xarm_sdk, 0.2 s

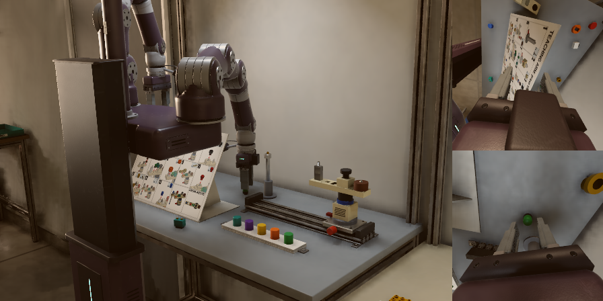R 491 60 41, 0 0 -100, 91 42 -1, 40. L 302 309 322, 0 0 -100, 99 14 0, 62. Base. Camera -825 -1180 623, 68 69 -24, 71 -71 -3
right.set_servo_cartesian([491.1, 59.7, 41.4, -179.7, 0.1, 114.8])
right.set_gripper_position(357)
left.set_servo_cartesian([302.2, 308.8, 321.8, 180.0, 0.2, 97.8])
left.set_gripper_position(558)
base.move(0.0, 0.0, 0.0)

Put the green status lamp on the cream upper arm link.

right.set_servo_cartesian([491.2, 59.9, 30.7, -179.8, 0.1, 114.8])
left.set_servo_cartesian([302.4, 308.6, 321.8, 179.9, 0.2, 97.8])
base.move(0.1, 0.0, 0.0)
